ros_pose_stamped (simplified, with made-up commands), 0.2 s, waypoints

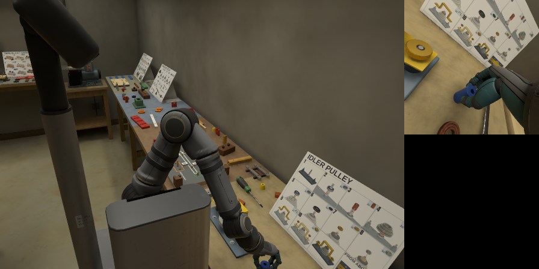R -138 -322 46, 0 0 -100, -26 -97 0, 21, tips 13 21 104, 17 54 106, 3 56 105. Base. Camera -594 107 765, 83 -37 -42, -40 -91 2
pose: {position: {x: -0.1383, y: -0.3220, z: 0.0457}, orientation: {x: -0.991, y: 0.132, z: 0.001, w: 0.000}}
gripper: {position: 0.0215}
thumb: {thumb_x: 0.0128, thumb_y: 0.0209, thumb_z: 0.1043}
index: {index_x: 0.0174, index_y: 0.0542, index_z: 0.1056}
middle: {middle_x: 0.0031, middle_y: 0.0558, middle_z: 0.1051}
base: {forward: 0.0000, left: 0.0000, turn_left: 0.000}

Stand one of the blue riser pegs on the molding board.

pose: {position: {x: -0.1383, y: -0.3224, z: 0.0463}, orientation: {x: -0.992, y: 0.128, z: 0.000, w: 0.000}}
gripper: {position: 0.0069}
thumb: {thumb_x: 0.0138, thumb_y: 0.0307, thumb_z: 0.1021}
index: {index_x: 0.0170, index_y: 0.0479, index_z: 0.1040}
middle: {middle_x: 0.0032, middle_y: 0.0527, middle_z: 0.1042}
base: {forward: -0.0007, left: -0.0002, turn_left: 0.000}
